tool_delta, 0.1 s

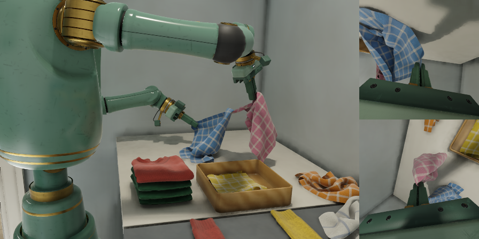R 248 181 1088, 29 93 21, -61 36 -71, 2. L 65 334 1293, 84 51 -20, 23 0 97, 2. Base. Camera 1222, 0 24 97, 100 -1 0

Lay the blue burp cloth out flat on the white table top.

R505491517502501496498 L504504509499502500499 B500500500
